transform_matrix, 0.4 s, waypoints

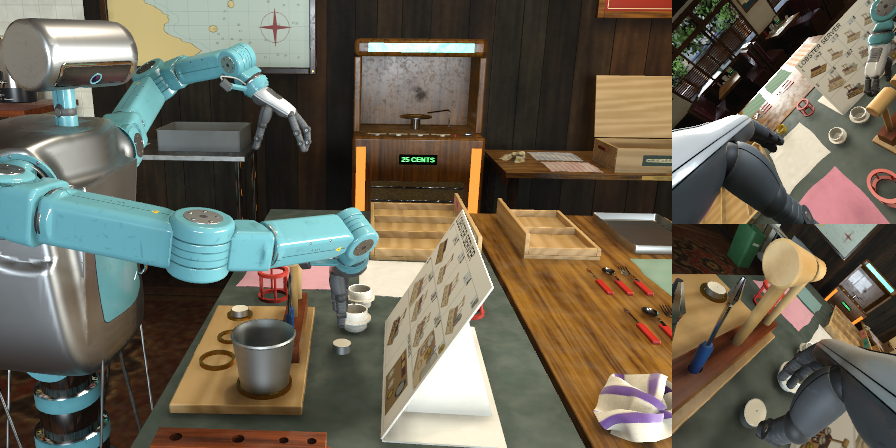R 560 -3 84, 0 0 -100, -7 100 0, 55, tips 15 11 125, 21 81 126, 4 81 125. L 411 349 353, 0 0 -100, -99 15 0, 96, tips 15 12 123, 21 -106 124, 4 -106 125. Base. Camera 567 -1133 601, -1 96 -28, 100 2 1
right matrix: -0.998 -0.069 0.003 0.560 -0.069 0.998 -0.001 -0.003 -0.003 -0.001 -1.000 0.084; gripper: 0.055; thumb: 0.015 0.011 0.125; index: 0.021 0.081 0.126; middle: 0.004 0.081 0.125
left matrix: -0.148 -0.989 -0.004 0.411 -0.989 0.148 0.001 0.349 -0.001 0.004 -1.000 0.353; gripper: 0.096; thumb: 0.015 0.012 0.123; index: 0.021 -0.106 0.124; middle: 0.004 -0.106 0.125
base: 0.000 0.000 0.000

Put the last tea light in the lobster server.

right matrix: -0.998 -0.069 0.006 0.560 -0.069 0.998 -0.001 -0.003 -0.006 -0.001 -1.000 0.050; thumb: 0.015 0.012 0.125; index: 0.021 0.082 0.126
left matrix: -0.148 -0.989 -0.004 0.411 -0.989 0.148 0.001 0.349 0.000 0.004 -1.000 0.353
